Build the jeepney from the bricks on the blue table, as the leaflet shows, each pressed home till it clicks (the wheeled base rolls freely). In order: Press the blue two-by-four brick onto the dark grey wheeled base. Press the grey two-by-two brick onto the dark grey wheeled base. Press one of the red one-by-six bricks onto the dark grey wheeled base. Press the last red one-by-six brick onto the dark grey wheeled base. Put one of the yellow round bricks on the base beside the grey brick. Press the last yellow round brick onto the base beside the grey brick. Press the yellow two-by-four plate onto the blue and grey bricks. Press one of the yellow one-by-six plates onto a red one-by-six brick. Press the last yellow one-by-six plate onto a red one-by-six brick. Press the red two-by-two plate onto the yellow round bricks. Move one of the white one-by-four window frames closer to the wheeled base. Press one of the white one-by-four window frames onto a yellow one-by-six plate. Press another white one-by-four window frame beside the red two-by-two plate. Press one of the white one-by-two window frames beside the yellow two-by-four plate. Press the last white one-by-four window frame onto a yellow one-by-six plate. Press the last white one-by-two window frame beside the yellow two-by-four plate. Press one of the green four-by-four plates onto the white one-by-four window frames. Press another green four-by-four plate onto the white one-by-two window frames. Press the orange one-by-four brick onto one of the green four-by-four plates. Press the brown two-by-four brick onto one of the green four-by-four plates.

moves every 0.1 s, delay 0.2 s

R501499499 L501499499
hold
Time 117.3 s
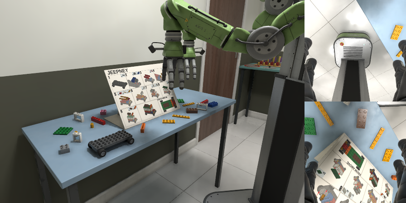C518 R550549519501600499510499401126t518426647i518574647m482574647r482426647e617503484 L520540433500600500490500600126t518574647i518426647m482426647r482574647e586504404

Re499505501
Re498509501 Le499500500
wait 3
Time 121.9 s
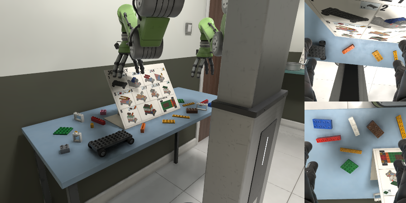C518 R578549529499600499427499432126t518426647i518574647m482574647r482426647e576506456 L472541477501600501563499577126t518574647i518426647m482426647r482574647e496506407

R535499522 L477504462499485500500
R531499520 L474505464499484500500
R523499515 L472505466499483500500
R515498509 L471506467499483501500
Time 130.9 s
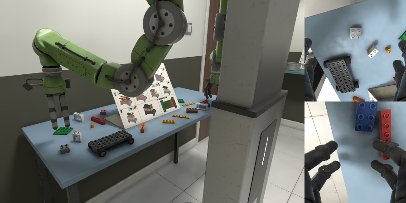C518 R599589542499600500438500579052t518466646i518534646m482534646r482466646e579524468 L418569412500600500454500589126t518573647i518427647m482427647r482573647e488529391

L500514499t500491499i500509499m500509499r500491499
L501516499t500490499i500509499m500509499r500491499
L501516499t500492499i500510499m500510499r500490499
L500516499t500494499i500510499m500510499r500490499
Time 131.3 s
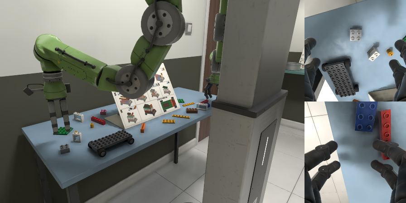C518 R599589542499600500438500579052t518466646i518534646m482534646r482466646e579524468 L418574412500600500454500589112t518564647i518436647m482436647r482564647e489531391

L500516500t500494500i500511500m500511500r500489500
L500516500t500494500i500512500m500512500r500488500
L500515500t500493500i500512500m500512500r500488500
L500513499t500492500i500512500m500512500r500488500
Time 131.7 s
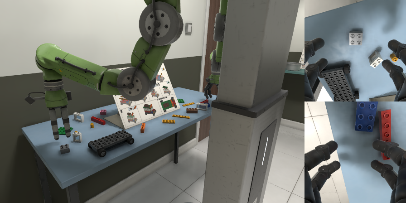C518 R599589542499600500438500579052t518466646i518534646m482534646r482466646e579524468 L417581412500600500454500589091t518556646i518448647m482448647r482552647e490532391

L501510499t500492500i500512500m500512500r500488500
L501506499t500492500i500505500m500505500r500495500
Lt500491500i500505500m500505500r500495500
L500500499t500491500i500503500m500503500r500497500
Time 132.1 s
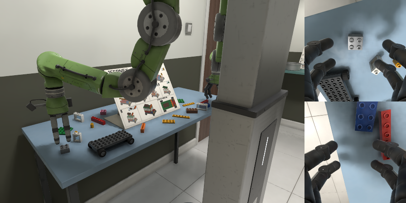C518 R599589542499600500438500579052t518466646i518534646m482534646r482466646e579524468 L417586412500600500454500589068t518546646i518462647m482462647r482538647e491532391

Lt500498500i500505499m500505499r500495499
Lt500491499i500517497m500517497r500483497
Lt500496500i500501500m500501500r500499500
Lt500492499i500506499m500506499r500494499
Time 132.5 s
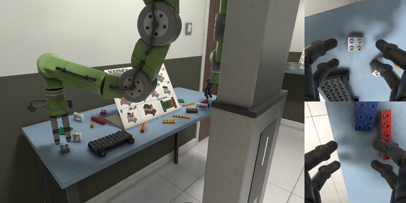C518 R599589542499600500438500579052t518466646i518534646m482534646r482466646e579524468 L417587412500600500454500589055t518538646i518467646m482467646r482533646e491532391

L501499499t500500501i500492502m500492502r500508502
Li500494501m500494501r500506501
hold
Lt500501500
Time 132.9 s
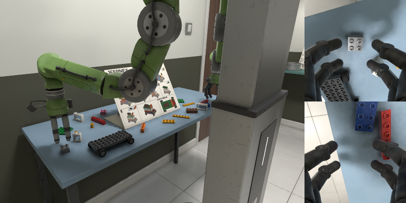C518 R599589542499600500438500579052t518466646i518534646m482534646r482466646e579524468 L417587412500600500454500589045t518532646i518470646m482470646r482530646e491532390

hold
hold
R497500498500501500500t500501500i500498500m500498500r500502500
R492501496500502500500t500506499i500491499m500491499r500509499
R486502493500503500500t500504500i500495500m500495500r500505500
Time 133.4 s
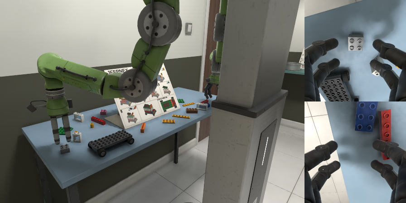C518 R599589542499600500438500579052t518466646i518534646m482534646r482466646e579524468 L417587412500600500454500589051t518534647i518466647m482466647r482534647e491532391

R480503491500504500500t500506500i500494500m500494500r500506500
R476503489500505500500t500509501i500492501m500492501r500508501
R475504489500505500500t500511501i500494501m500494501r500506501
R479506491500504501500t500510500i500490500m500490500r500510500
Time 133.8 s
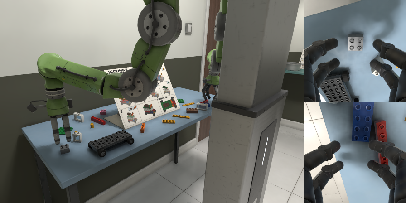C518 R592590540500600500442500582040t518472646i518527646m482527646r482473646e577525464 L417587412500600500454500589052t518534647i518466647m482466647r482534647e491532391

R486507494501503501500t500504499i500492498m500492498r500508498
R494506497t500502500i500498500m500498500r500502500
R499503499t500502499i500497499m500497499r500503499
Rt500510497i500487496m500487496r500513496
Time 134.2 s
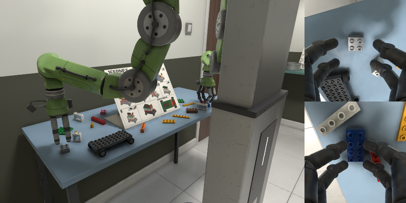C518 R584593536500600500447500585019t518482646i518517646m482517646r482483646e576525460 L417587412500600500454500589052t518534647i518466647m482466647r482534647e491532391

Rt500501500i500499500m500499500r500501500
R500500499t500503500i500495499m500495499r500505499
Rt500496502i500505502m500505502r500495502
hold
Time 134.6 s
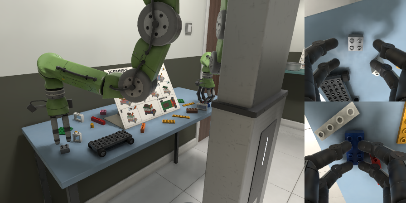C518 R584593537499600500447499585009t518487645i518512645m482512645r482488645e576525460 L417587412500600500454500589052t518534647i518466647m482466647r482534647e491532391

Ri500504502m500504502r500496502
Ri500502501m500502501r500498501
hold
hold
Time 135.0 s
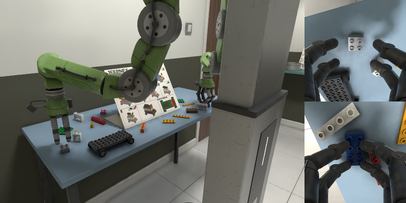C518 R584593537499600500447499585015t518484646i518516647m482516647r482484647e576525460 L417587412500600500454500589052t518534647i518466647m482466647r482534647e491532391

R501500500
R501502500
R502503500500501500500
R502504499
R505503499
R508502498
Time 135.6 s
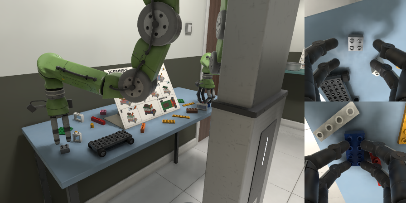C518 R584595537499600500448499585015t518484646i518516647m482516647r482484646e576525460 L417587412500600500454500589052t518534647i518466647m482466647r482534647e491532391

R511502497
R512502496e501504499
R513502496
R512502496r500499500
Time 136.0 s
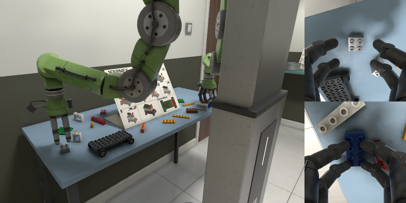C518 R588595536499600501448499585015t518484646i518516646m482516646r482485646e576526460 L417587412500600500454500589052t518534647i518466647m482466647r482534647e491533391

R509500497499500500500
R507499498t500497500i500504500m500503500r500495501
R504499499t500494500i500507500m500507500r500491501
R502498499t500497500i500503500m500504500r500496500
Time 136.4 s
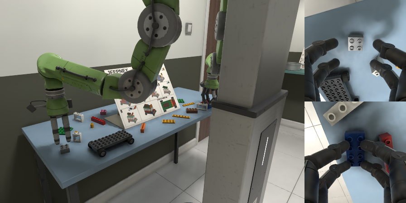C518 R592595535499600500448499585016t518484646i518516646m482516646r482484646e577526460 L417587412500600500454500589052t518534647i518466647m482466647r482534647e491533391

Rt500494500i500506500m500508500r500494500
Rt500492500i500508500m500508500r500493500
R500499499t500492500r500493500
hold
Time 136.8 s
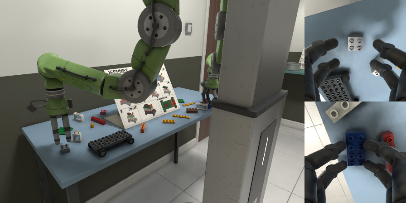C518 R592594535499600500448500585030t518477647i518523646m482524647r482476647e577526460 L417587412500600500454500589052t518534647i518466647m482466647r482534647e491533391

hold
Rt500497500i500503500m500502500r500498500
Ri500503500m500503500r500497500
Rm500502500
hold
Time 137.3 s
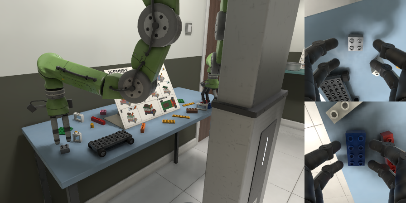C518 R592594535499600500448500585044t518470647i518530647m482530647r482470647e577526460 L417587412500600500454500589052t518534647i518466647m482466647r482534647e491533391

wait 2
Rt500501500i500499500m500499500r500501500 L500502498
R500501500t500502500i500498500m500498500r500503500 L498505498i500501500m500501500r500499500
R500503500t500504499i500494499m500494499r500506499 L496509497t500496499i500506499m500506499r500494499
R500505500t500502500i500498500m500499500r500502500 L494511497t500498500i500502500m500502500r500498500
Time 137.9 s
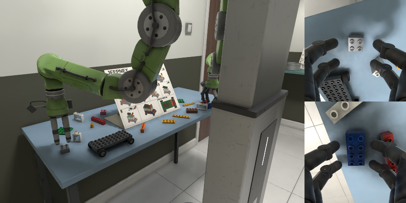C518 R592594535499600500448500585044t518470647i518530647m482530647r482470647e577526460 L417588412500600500454500589051t518534647i518466647m482466647r482534647e490533391

R500505500 L493514496t500497499i500504499m500504499r500496499
R500506499 L493515496t500493499i500510498m500510498r500490498
R501506499m500501500 L495513497t500500501i500499500m500499500r500501500
R501505499 L499511498i500497501m500497501r500503501
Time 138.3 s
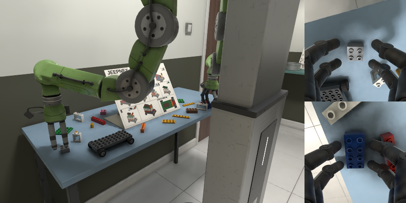C518 R592597536499600500448500585040t518472646i518528646m482528646r482472647e577527461 L414594410500600500454500589042t518530646i518471646m482471646r482529646e488533391

R501503500 L501510499
R500502500 L500508499t500501500
L500506499
hold
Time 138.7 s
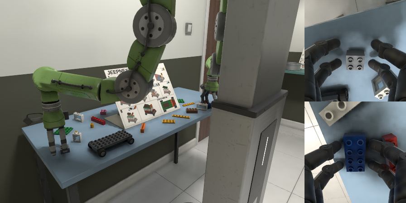C518 R592598536499600500448500585040t518472647i518528646m482529646r482472647e577527461 L413598410500600500454500589046t518531647i518469647m482469647r482531647e488533391

L501501500
R501500499
hold
hold
Rt500503500i500497500m500498500r500503500 Lt500497500i500503500m500503500r500497500
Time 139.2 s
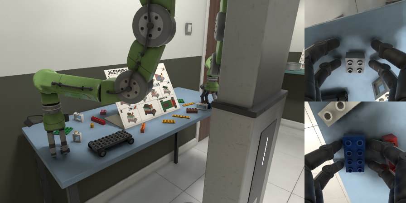C518 R592599536499600500448500585040t518472647i518528646m482529646r482472647e577527461 L413599410500600500454500589046t518531647i518469647m482469647r482531647e488533391

Rt500505500i500495500m500492500r500505500 Lt500491500i500508500m500508500r500492500
Rm500494500r500505500 Lt500494500i500506500m500506500r500494500
Rt500505500i500495500r500505500 Lt500493499i500510498m500510498r500490498
Rt500505500i500495500m500495500r500505500 Lt500498500i500502500m500502500r500498500
Rt500504499i500494498m500494498r500506498 Lt500495500i500504500m500504500r500496500
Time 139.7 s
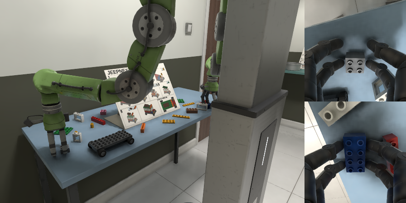C518 R592599536499600500448500585030t518477647i518523646m482523646r482477647e577527461 L413599410500600500454500589032t518524647i518476646m482476646r482524646e488533391

Rt500512495i500481493m500481493r500518493 Lt500497499i500503499m500504499r500496499
Rt500519492i500471487m500471487r500529487 Lt500489496i500517494m500517494r500483494
Ri500474489m500474489r500526489 Lt500483492i500526488m500528488r500472488
Rt500517493 Li500522491
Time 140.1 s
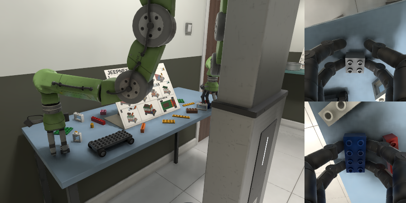C518 R592599536499600500448500585026t518479646i518521646m482521646r482479646e577527461 L413599410500600500454500589019t518518645i518482645m482478646r482522646e488533391

Ri500476490m500475490r500525490 Lt500494498i500510497m500523491r500477491
Rm500476490r500524490 Lt500501501i500499501m500519493r500481493
Rt500516494 Lt500511505i500484507m500502501r500498501
hold
Lm500503501r500497501
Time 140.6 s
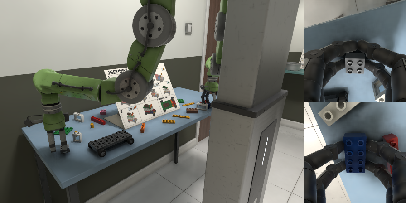C518 R592599536499600500448500585026t518479646i518521646m482521646r482479646e577527461 L413599410500600500454500589000t518510642i518496640m482479646r482521646e488533391

Lm500505500r500495500
hold
Lm500506499r500494499
Lr500494499
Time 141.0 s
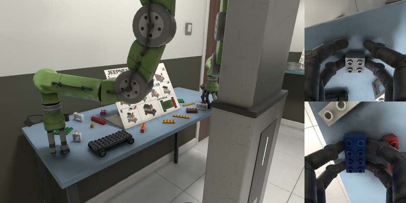C518 R592599536499600500448500585026t518479646i518521646m482521646r482479646e577527461 L413599410500600500454500589022t518519646i518481646m482478648r482522648e488533391

R500499499 Lm500507498r500493498
R500496499 L501498499m500508498
R501491499 L501494499r500492498
R501485499 L500488499m500509498
R501479500 L500482499
R500475500 L501477495500499500500m500510497r500491497
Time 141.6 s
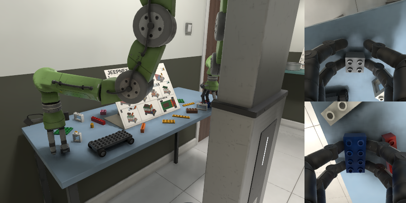C518 R592595535499600500448500585026t518479646i518521646m482521646r482479646e577526460 L413597410500600500454499589022t518519646i518481646m482478648r482522648e488533391

R499473499 L502473490500498500500
R496471496500498500500 L502473479500495500500m500510497r500490497
R491472491500496500500 L503474469500491499500m500511497r500489497
R481480482499493500500 L503476461500489499500m500511496
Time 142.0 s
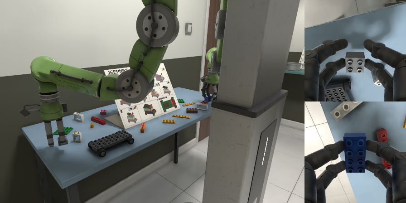C518 R591584535500600501447499585026t518479646i518521646m482521646r482479646e576524459 L414586406499600500451499587022t518519646i518481646m482479648r482522647e489533390

R471489473499489500500 L504478458500489499500m500512496r500488496
R466496469500486501500 L504480460499489499500
R500499499500500500500 L500500499500500500500m500512496
L499508515r500487495
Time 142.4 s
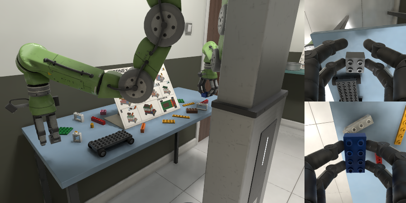C518 R580578525500600501435499576026t518479646i518521646m482521646r482479646e575522449 L415577389500600501438499578022t518519646i518481646m482479647r482522647e490531387

Lm500513495
Lr500486495
Lm500514495
hold
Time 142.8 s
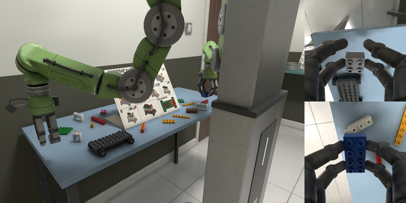C518 R584579529500600500439500579026t518479646i518521646m482521646r482479646e575522452 L415579394499600501441499581022t518519646i518481646m482479647r482521647e490532388

Lm500515495r500485495
R501500500
Lr500484495
Lm500516495
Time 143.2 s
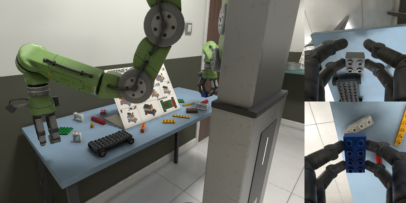C518 R584578528500600500439500579026t518479646i518521646m482521646r482479646e575522452 L415579393499600501441499581022t518519646i518481646m482479647r482521647e490532388

Re500508500 Le500499500
Re500514501 Lr500483494e500498500
Re500516502 Lm500517494e500498500
Lr500482494
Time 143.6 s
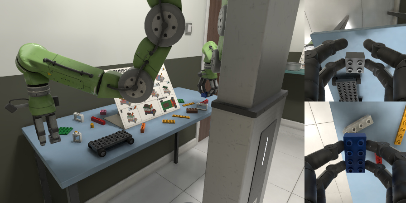C518 R584579529500600500439500579026t518479646i518521646m482521646r482479646e575525453 L415579393500600501441499581022t518519646i518481646m482479647r482521647e490531388

Lm500518494
hold
Lr500481494
Lm500519494
hold
Lm500520493r500480493
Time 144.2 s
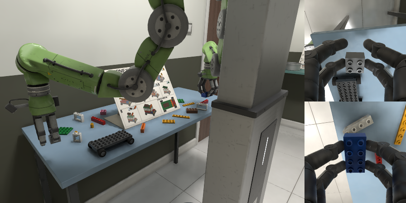C518 R584578529500600500439500579026t518479646i518521646m482521646r482479646e575527453 L415579393499600501441499581022t518519646i518481646m482479647r482521647e490531388

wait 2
R497500500500499500500 L501497494500498500500m500521493
R491500501500498500500 L502494488500497500500m500521492r500479492
R484499503500496500500 L502491480500495500500
R478499505500495501500 L501490476500493500500m500522492
R472499506500494501500 L501491478500494500500r500478492
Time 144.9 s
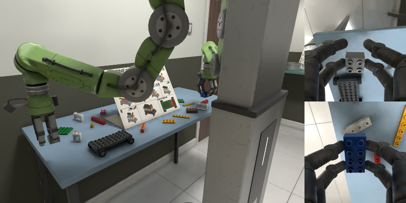C518 R581579529500600500438500578026t518479646i518521646m482521646r482479646e576527453 L415577390499600501439499579022t518519646i518481646m482479647r482521647e490531387

R468499506500493501500 L501494484499496500500
R467499503500492501500 L501496491499498500500
R466499500500491501500 Lm500523491
R466499494501491501500 Lr500477491
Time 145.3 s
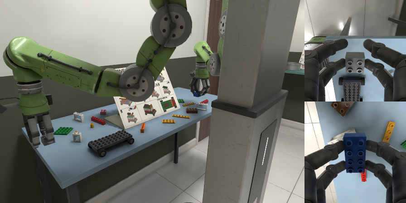C518 R567578532500600500429500571026t518479646i518521646m482521646r482479646e575526456 L415574382499600501433499574022t518519646i518481646m482479647r482521647e490530386

R467499488501490501500
R470499481500490501500 Lr500476491
R471499477500490501500 Lm500524490
R472500475500490501500
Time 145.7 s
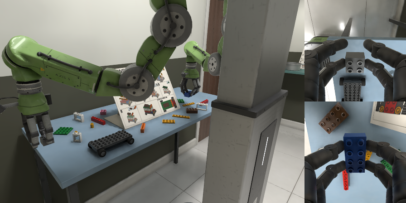C518 R554578529500600501421499561026t518479646i518521646m482521646r482479646e576526455 L415574382499600500433499574022t518519646i518481646m482479647r482521647e490530386

R473500473499489500500 Lm500525490
R474500473499490500500 Lr500475490
R473500473500490501500
R473500472500490501500
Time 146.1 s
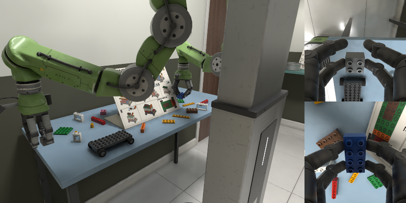C518 R542578518500600500413500549026t518479646i518521646m482521646r482479646e578525450 L415574382499600500433499574022t518519646i518481646m482479647r482521647e490530386

R473500471499489501500e506502498 Lm500526489
R473500470499489501500 Lr500474489
R473500470499488501500
R472499468499488501500
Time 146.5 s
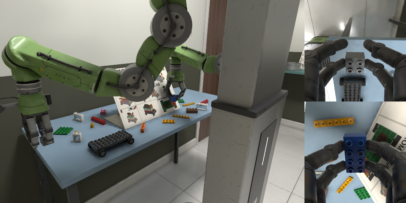C518 R530578506500600501406500535026t518479646i518521646m482521646r482479646e581526449 L415574382499600500433499574022t518519646i518481646m482479647r482521647e490531386

R472500466499488501500 Lm500527489
R471500464499487500500 Lr500473488
R471501463499486500500 Lm500527488
R471500463499486501500
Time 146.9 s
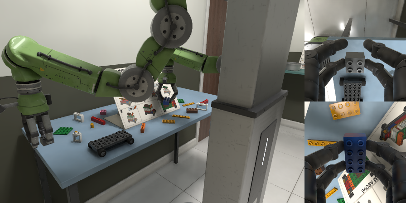C518 R518578493500600501402500518026t518479646i518521646m482521646r482479646e582525451 L415574382499600500433499574022t518519646i518481646m482479647r482521647e490530386

R471499463499486501500 Lm500528488
R471499463499486501500 Lr500472488
R471500463499486501500
R471500462499486500500e478503504 Lm500529487e500499500
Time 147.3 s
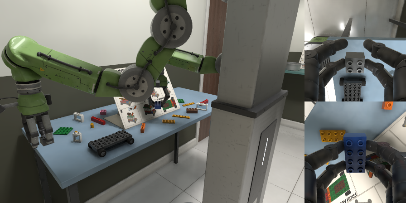C518 R505578477500600501400500497025t518479646i518521646m482521646r482479646e577525454 L415574382499600500433499574022t518519646i518481646m482479647r482521647e490530386

R470499462499486500500
R470499463499486501500
R471499463499486501500 Lr500471487
R472500463499486500500
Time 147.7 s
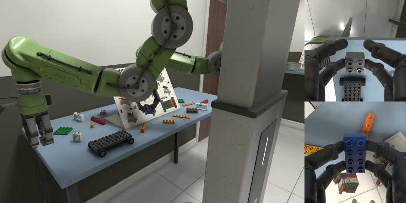C518 R492578461500600500403500477025t518479646i518521646m482521646r482479646e567525455 L415574382499600500433499574022t518519646i518481646m482479647r482521647e490530386

R472500462499486500500 Lm500530486
R472499463499486501500
R472499463499486501500 Lr500470487
R472499463499486501500 L501499500
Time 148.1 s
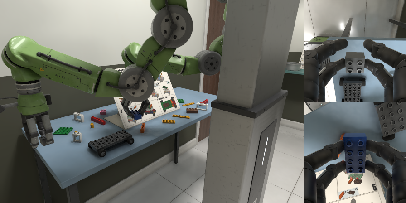C518 R480579445501600500409501458025t518479646i518521646m482521646r482479646e554524452 L415574382499600500433499574022t518519646i518481646m482479647r482521647e490530386

R472500464499487501500 Lm500531486
R472501465500487501500 Lr500470486
R473502468500488501500 Lr500469486
R478506474499492501500
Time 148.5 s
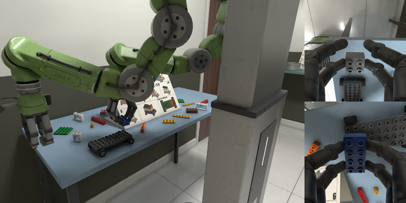C518 R467579430501600500420500441025t518479646i518521646m482521646r482479646e540520446 L415574382499600500433499574022t518519646i518481646m482479647r482521647e490530386

R483510482499495501500 Lm500532485
R489512488
R492512492
R494512495 Lr500468485
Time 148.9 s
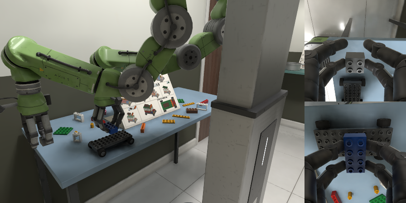C518 R458582420501600500427501432025t518479646i518521646m482521646r482479646e531517441 L415574382499600500433499574022t518519646i518481646m482479647r482521647e490530386

R495510495
R497507496 Lm500533484
R498504498
hold
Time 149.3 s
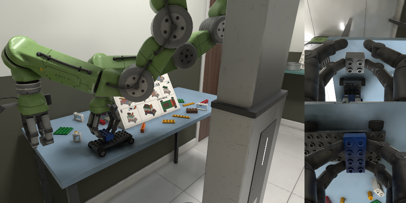C518 R455588417500600500427500432025t518479646i518521646m482521646r482479646e528516440 L415574382499600500433499574022t518519646i518481646m482479647r482521647e490530386

R501500500 Lr500467484
hold
Lm500534484
hold
hold
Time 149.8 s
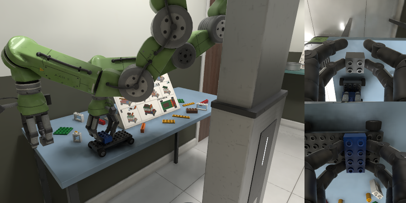C518 R455588417500600500427500432025t518479646i518521646m482521646r482479646e528516439 L415574382499600500433499574022t518519646i518481646m482479647r482521647e490530386

Lm500534483r500466483
R502499501
Lm500535483
hold
Lr500465483
hold
Lm500535482
R501500500 Lm500536482
